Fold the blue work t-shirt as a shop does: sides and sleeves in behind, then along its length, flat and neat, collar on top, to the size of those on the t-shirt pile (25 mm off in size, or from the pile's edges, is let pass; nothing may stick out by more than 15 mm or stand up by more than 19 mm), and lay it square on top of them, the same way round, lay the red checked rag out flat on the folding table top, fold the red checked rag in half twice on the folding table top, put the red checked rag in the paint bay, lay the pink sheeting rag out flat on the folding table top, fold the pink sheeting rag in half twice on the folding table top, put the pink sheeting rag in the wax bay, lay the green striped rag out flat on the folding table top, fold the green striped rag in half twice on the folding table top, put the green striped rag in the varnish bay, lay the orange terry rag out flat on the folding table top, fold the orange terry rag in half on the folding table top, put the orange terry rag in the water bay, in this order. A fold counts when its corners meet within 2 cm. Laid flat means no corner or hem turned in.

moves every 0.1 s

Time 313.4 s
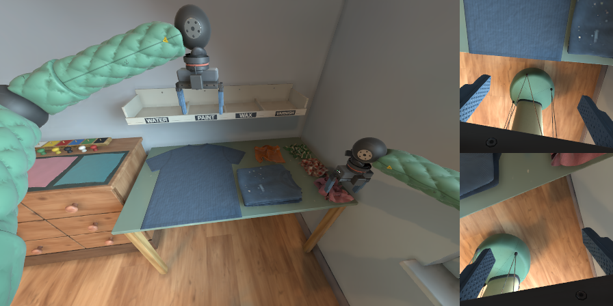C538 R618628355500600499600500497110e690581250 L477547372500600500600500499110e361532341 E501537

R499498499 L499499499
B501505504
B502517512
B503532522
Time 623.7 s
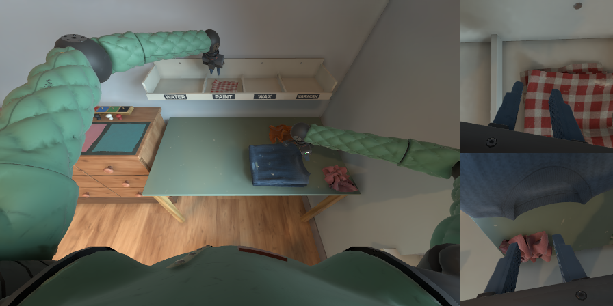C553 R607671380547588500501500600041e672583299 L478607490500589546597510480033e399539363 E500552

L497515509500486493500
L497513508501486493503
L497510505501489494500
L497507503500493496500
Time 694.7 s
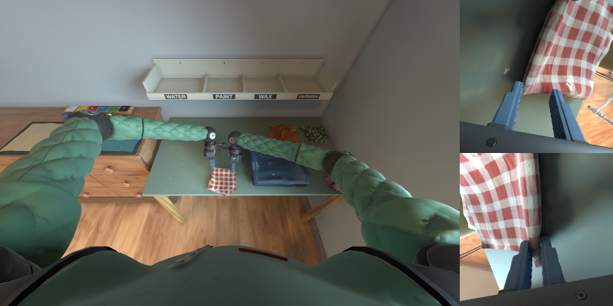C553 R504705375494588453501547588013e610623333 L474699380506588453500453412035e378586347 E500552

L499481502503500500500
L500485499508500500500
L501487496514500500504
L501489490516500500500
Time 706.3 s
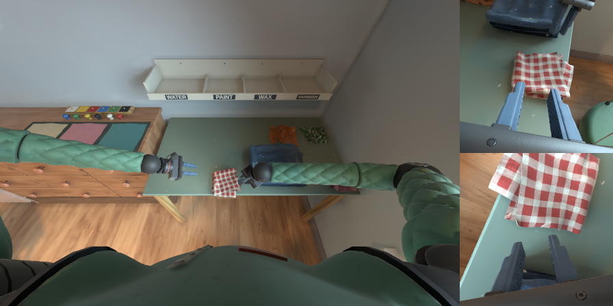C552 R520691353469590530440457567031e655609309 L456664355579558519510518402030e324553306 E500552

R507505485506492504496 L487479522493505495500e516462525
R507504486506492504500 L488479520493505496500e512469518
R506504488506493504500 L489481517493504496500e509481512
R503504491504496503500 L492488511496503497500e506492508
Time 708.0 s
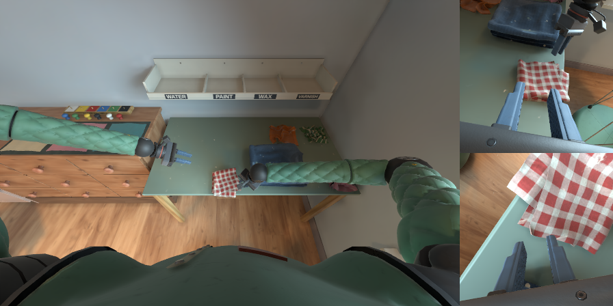C553 R518699351476595520426469560027e650608314 L450655364584553507504508400030e328537311 E500552

R497509502492499490500
R498508501495499493500
R499509500
R499508500499500499500
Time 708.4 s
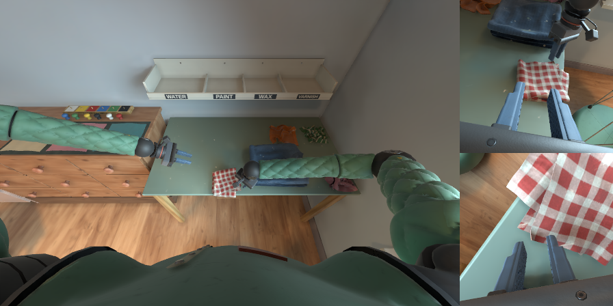C553 R517704352484598513423479561027e643608321 L451655364584553507504508400030e328537311 E500552

R499508499
R499507500
R501506500
R501504500
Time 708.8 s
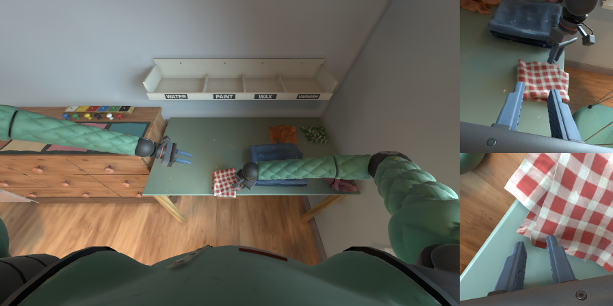C553 R517707352484598513423480561027e642610322 L450655364584553507504508400030e328537311 E500552

L501498499
hold
R501499499
hold
R501499499500500500493
hold
R500499499
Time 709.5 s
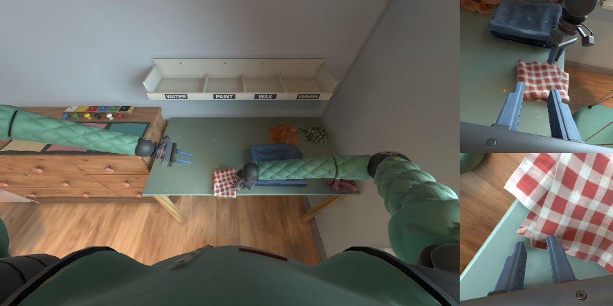C552 R517707352484598513423480561027e642610322 L450655364584553507504508400030e328537311 E500552

hold
R500499499500500500493
hold
R501499500501500501495
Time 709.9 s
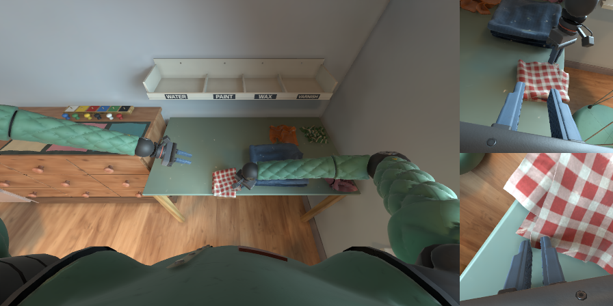C553 R516708352485598513423480561013e641610322 L451655364584553507504508400030e328537311 E500552

R500500500
R500500500500500500500
hold
hold
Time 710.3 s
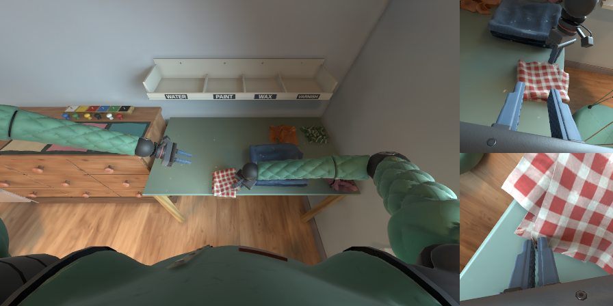C552 R516708353484598513423479561006e641610322 L450655364584553507504508400030e328537311 E500552

R500499499500500500495
hold
hold
hold
R500499500
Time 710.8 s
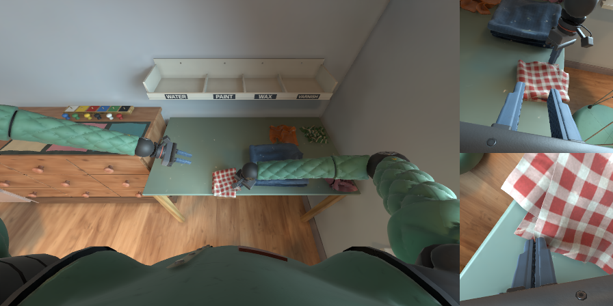C553 R516708353484598513423480561002e641610322 L451655364584553507504508400030e328537311 E500552

hold
hold
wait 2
R498494500500502500500 L500498500499500500500e503501505
R495489501500504501500 L500497501e503501505
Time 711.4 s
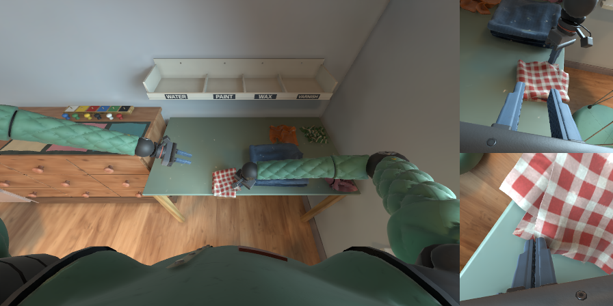C553 R515707353484598513424480562002e641611322 L450655364584553507504507400030e328537311 E500552

R492484503499506501500 L499495503499501500500e504500506
R490479505499508501500 L498495505498501500500e505500507
R490476508499509501500 L498495507498501501500e505500507
R491474509499509501500 L499495507498501500500e505502507
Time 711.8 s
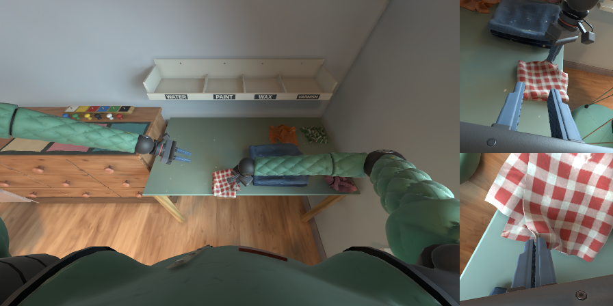C552 R511699356484598513432479570002e639610324 L449654367584554504502504400030e329537311 E500552

R491471510499509501500 L500494507499501500500e506502508
R491469509498509502500 L500495507499501500500e506503508
R492466511498509503500 L499495509e505504507
R493464513499508503500 L498494509499500500500e504503506
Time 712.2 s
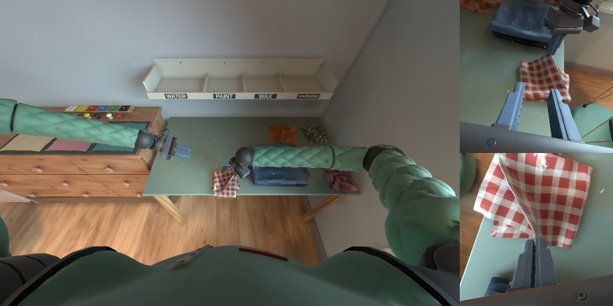C553 R507685360483598513443480580002e638607327 L449652371585553502501503400030e329536312 E500552

R493462516499508503500 L498493509e504503506
R493460517499509503500 L498494510e504504506
R493459518499509503500 L498495511499501500500e505505508
R494456519499508503500 L499495511e505504508
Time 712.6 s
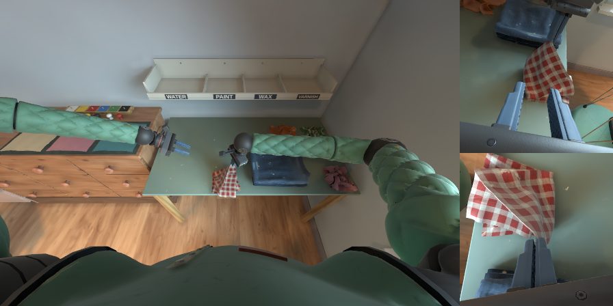C553 R503669368481597514455479587002e637602331 L448651376585553501500501400030e330537313 E500552

R495454520499508503500 L499494511e505506507
R497454519499509503500 L499495510e504506506
R498454518499509503500 L499493510e505506507
R499455518499508503500 L499494509499500501500e504508506
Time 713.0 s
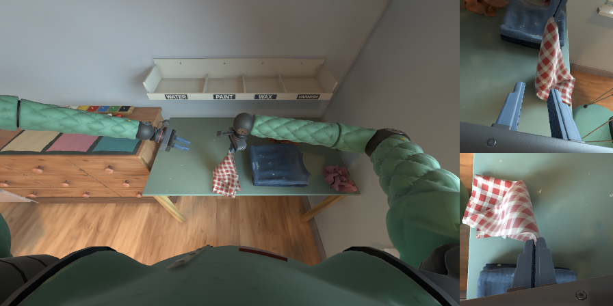C553 R501650377478596515467478592002e636595335 L447649381585553500500501400030e330538313 E500552

R500458517499507503500 L499496508499501501500
R500458517499507503500 L499495508499501500500
R501459516499507503500 L500495508499501500500e506507509
R502458517499506503500 L500495508e504510506
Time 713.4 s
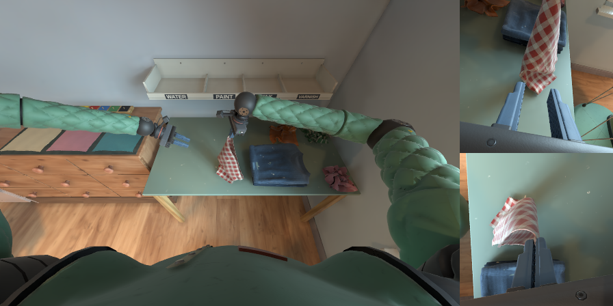C553 R501632385476596516479479595002e636588338 L446648385584554498498499400030e331539314 E500552

R502458516499505503500 L500495508500501500500e504509506
R503457515499506503500 L500495508499501500500e505509507
R503453516499506504500e496481508 L500492509499501500500e507506508
R503457515499506504500e495482508 L500495507499501500500e506508509
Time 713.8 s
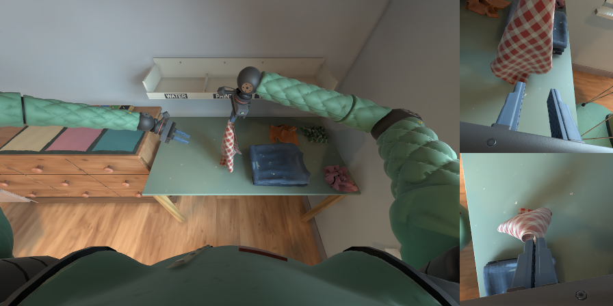C553 R502612392473595516488480597002e636579341 L446645389584554496497497400030e331540314 E500552

R503456514499506503500 L501494507500501500500e507508510
R504456513499506503500 L500496507499501500500e506509508
R506456514499506503500e495496506 L500494507499502500500e507509509
R507460513499506503500e496488506 L500496506e506511508
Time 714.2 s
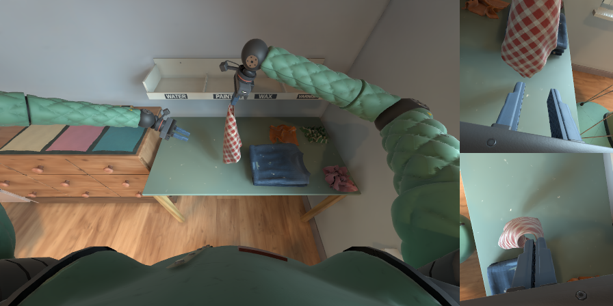C553 R503593399470594517498481598002e635573344 L445644392584553493495496400030e332542315 E500552

R505465510499505503500e496482506 L501494507e506508508
R504474507500504502500e496489505 L501498503e505510507
R502486502 L501498500e505509507
L501497500500501500500e505505508
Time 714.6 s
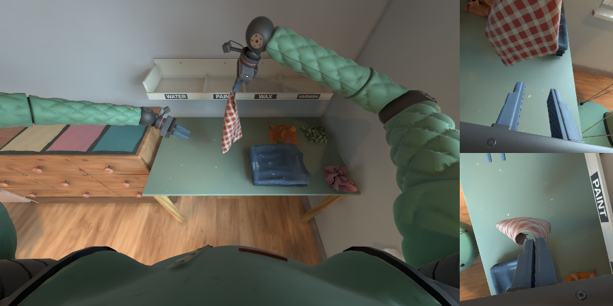C553 R504583403468593519504482598002e635567345 L445643394584553493494496400030e331544315 E500552

R501499499 L501498499e506504508
Le506504507
hold
hold
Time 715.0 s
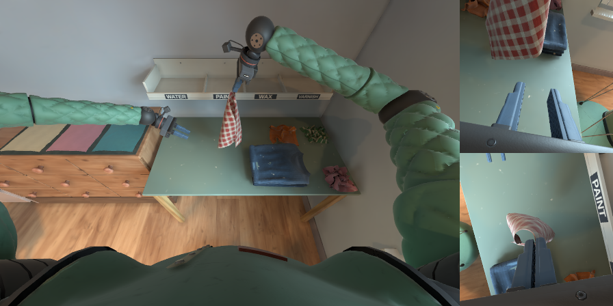C553 R504583403468593519504482598002e635567345 L445643394584553492493496400030e332544315 E500552

R502498498
hold
hold
R501499498
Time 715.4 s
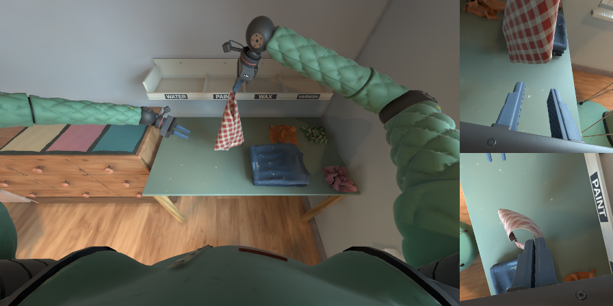C553 R505583403468593519504482598002e635567345 L445643394584553492493496400030e332544315 E500552

hold
hold
hold
hold
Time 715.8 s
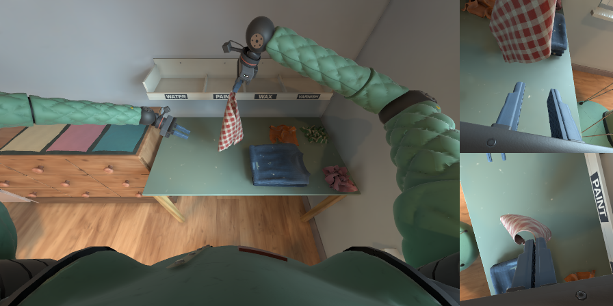C553 R505583403468593519504482598002e635567345 L445643394584553492493496400030e332544315 E500552

hold
hold
hold
hold
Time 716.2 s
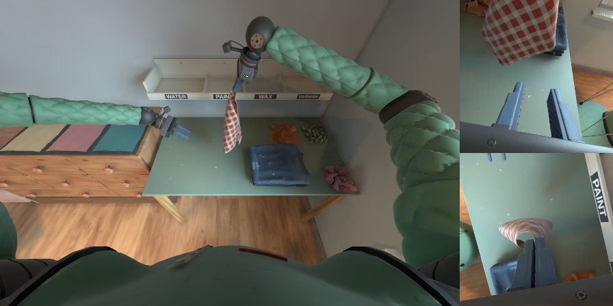C553 R505583403468593519504482598002e635567345 L445643394584553492493496400030e332544315 E500552

hold
hold
hold
hold
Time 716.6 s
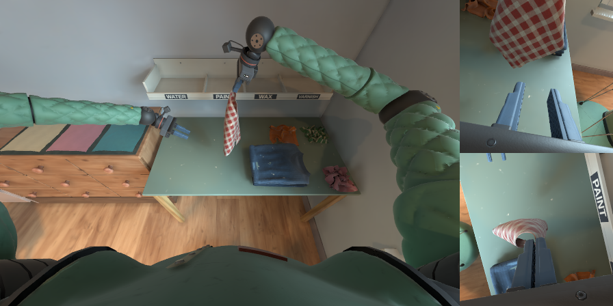C553 R505583403468593519504482598002e635567345 L445643394584553492493496400030e332544315 E500552

hold
hold
hold
hold
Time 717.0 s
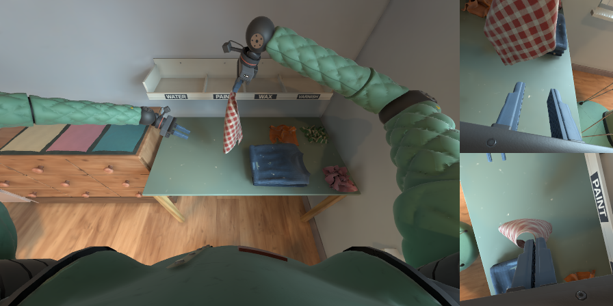C553 R505583403468593519504482598002e635567345 L445643394584553492493496400030e332544315 E500552

hold
hold
hold
hold
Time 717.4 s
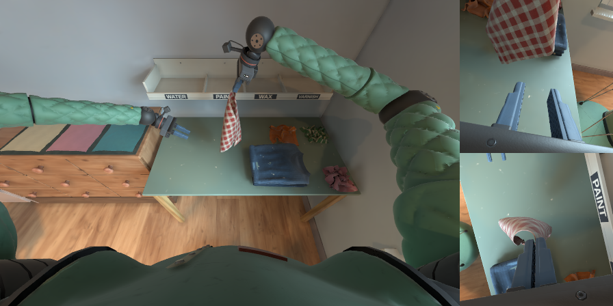C553 R505583403468593519504482598002e635567345 L445643394584553492493496400030e332544315 E500552

hold
hold
hold
hold
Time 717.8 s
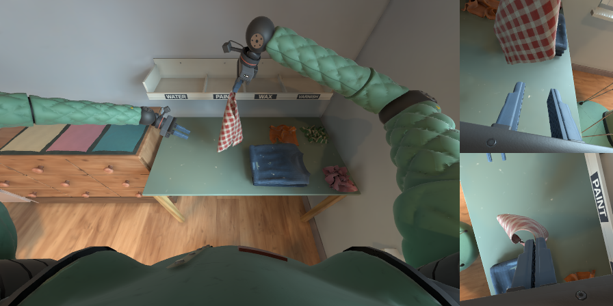C553 R505583403468593519504482598002e635567345 L445643394584553492493496400030e332544315 E500552

hold
hold
hold
hold
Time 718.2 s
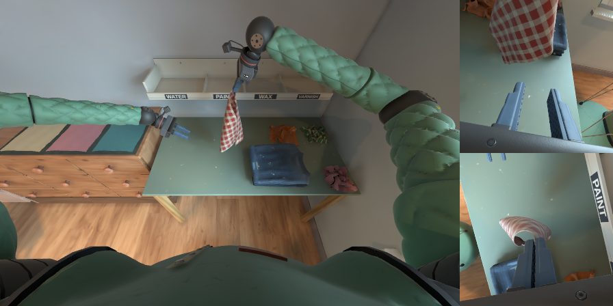C553 R505583403468593519504482598002e635567345 L445643394584553492493496400030e332544315 E500552

hold
hold
hold
hold
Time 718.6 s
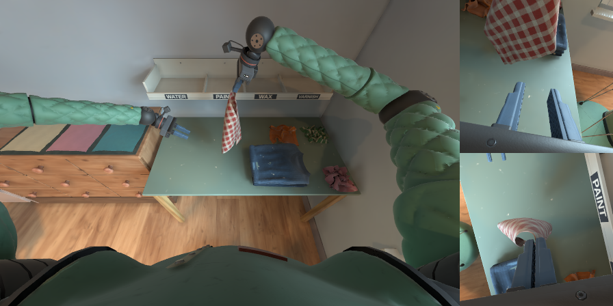C553 R505583403468593519504482598002e635567345 L445643394584553492493496400030e332544315 E500552

hold
hold
hold
hold
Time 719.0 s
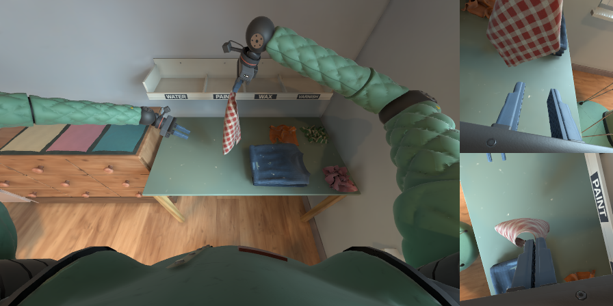C553 R505583403468593519504482598002e635567345 L445643394584553492493496400030e332544315 E500552

hold
hold
hold
hold
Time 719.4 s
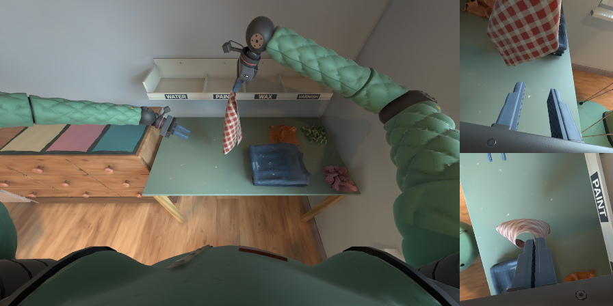C553 R505583403468593519504482598002e635567345 L445643394584553492493496400030e332544315 E500552

hold
hold
hold
hold
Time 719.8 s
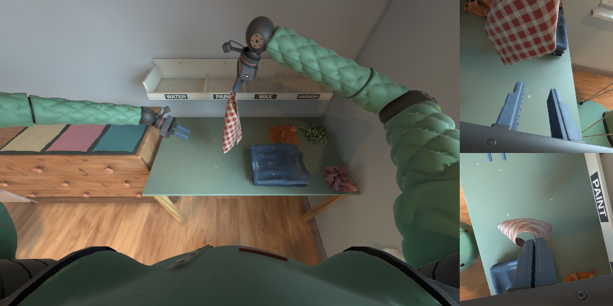C553 R505583403468593519504482598002e635567345 L445643394584553492493496400030e332544315 E500552

hold
hold
hold
hold
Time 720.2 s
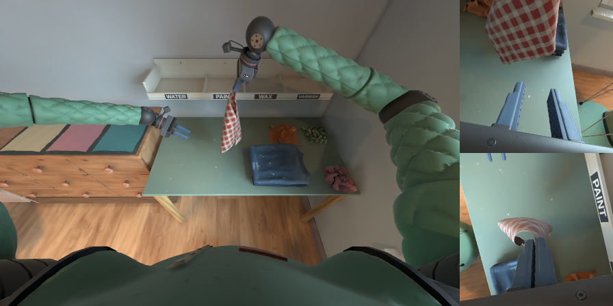C553 R505583403468593519504482598002e635567345 L445643394584553492493496400030e332544315 E500552

hold
hold
hold
hold
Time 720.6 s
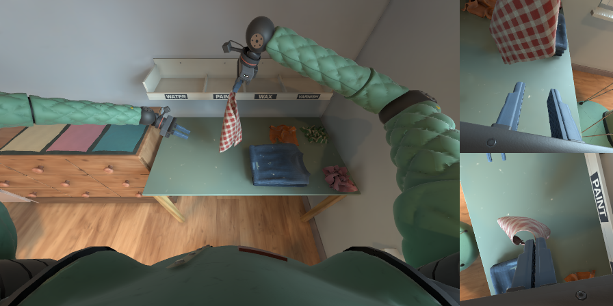C553 R505583403468593519504482598002e635567345 L445643394584553492493496400030e332544315 E500552

hold
hold
hold
hold
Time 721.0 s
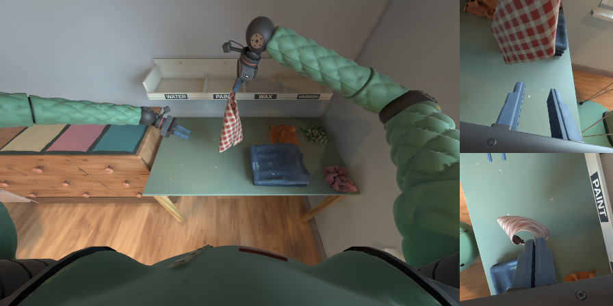C553 R505583403468593519504482598002e635567345 L445643394584553492493496400030e332544315 E500552

hold
hold
hold
hold
